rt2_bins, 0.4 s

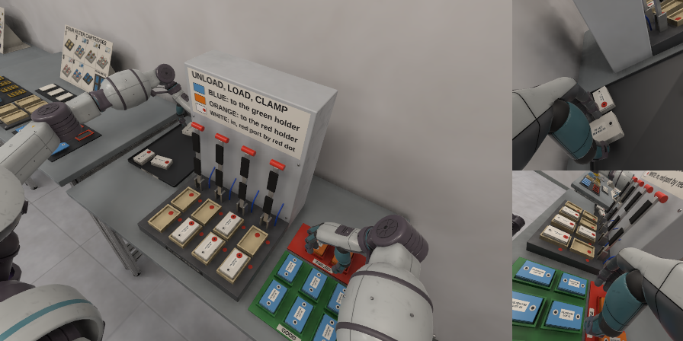R 655 -558 95, 0 0 -100, 27 96 0, 63, tips 21 16 153, 30 99 155, 5 100 155. L 964 241 31, 0 0 -100, -23 97 0, 45, tips 21 -25 153, 30 -89 154, 6 -91 154. Base. Camera 224 -557 795, 62 35 -70, 54 -84 6

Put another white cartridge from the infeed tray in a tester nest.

0 128 128 128 128 128 128 121 128 128 128 128 128 128 128 128 128 117 124 134 128 128 126 191 128 128 128 128 128 128 128 128 128 128 128 128
